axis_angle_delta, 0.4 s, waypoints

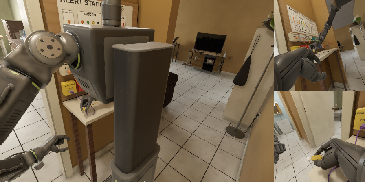R 337 -7 880, -46 62 -63, 82 58 -3, 0, tips 12 30 104, 20 48 106, 6 37 54, -8 34 49, -18 34 44. L 192 167 831, -9 -77 -63, -55 57 -62, 17, tips 12 -19 104, 13 -60 106, 6 -37 62, -8 -34 55, -18 -33 50. Base. Camera -369 335 1386, 59 -68 -44, -73 -68 7

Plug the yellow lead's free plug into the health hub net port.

right position: -0.6 -6.1 6.1; rotation: -0.06 0.70 -0.71 31.7; gripper: 0.0; thumb: 0.3 1.7 -0.6; index: -0.4 -1.6 -0.7; middle: 0.0 0.0 -0.1; ring: 0.0 0.1 -0.1; little: 0.0 0.1 -0.1
left position: 0.0 0.0 0.0; rotation: 0.99 0.13 0.05 0.1; gripper: 1.7; thumb: 0.0 0.0 0.0; index: 0.0 0.0 0.0; middle: 0.0 0.0 0.0; ring: 0.0 0.0 0.0; little: 0.0 -0.1 -0.1
base: 0.0 0.0 0.0
